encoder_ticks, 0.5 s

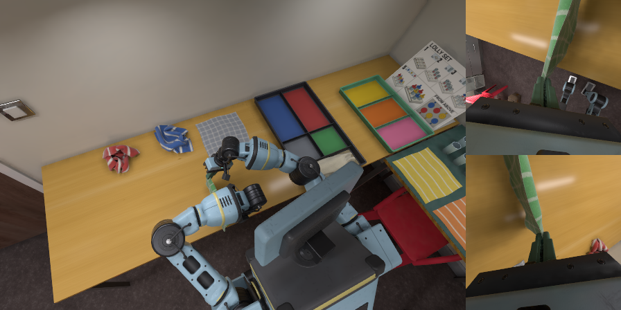R joints 132 -8 -80 51 -76 78 -120, 580 165 957, 0 46 -89, 0 89 46, 2. L joints 153 27 -97 122 -64 109 92, 372 166 959, 0 46 -89, -1 -89 -46, 2. Torso joints 293. Base. Camera 181 274 1943, 41 -22 -89, -41 -91 4
3554,1953,1137,2624,1189,2940,682,2,3790,2357,943,3442,1323,3291,3090,2,293,0,0,2048

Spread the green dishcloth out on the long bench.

3519,2034,1127,2735,1174,2912,702,0,3755,2286,925,3419,1303,3260,3139,0,293,0,0,2048
